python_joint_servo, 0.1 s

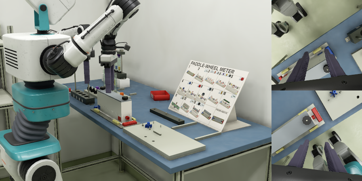R joints 135 22 -121 118 -55 64 122, 348 -76 183, 0 0 -100, -72 -70 0, 46. L joints 94 46 -77 123 100 -102 -131, 357 167 183, 1 0 -100, 50 86 0, 46. Torso joints 385. Base. Camera -435 -1368 550, 57 79 -24, 81 -59 -1
right.servo_j([2.360, 0.378, -2.115, 2.055, -0.959, 1.124, 2.127])
right.gripper.move(0.046)
left.servo_j([1.633, 0.801, -1.344, 2.155, 1.753, -1.772, -2.291])
left.gripper.move(0.046)
torso.move(0.385)
base.move(0.000, 0.000, 0.000)

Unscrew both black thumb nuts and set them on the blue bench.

right.servo_j([2.365, 0.380, -2.115, 2.062, -0.960, 1.123, 2.131])
left.servo_j([1.634, 0.803, -1.342, 2.161, 1.755, -1.772, -2.287])
base.move(0.045, -0.001, -0.023)
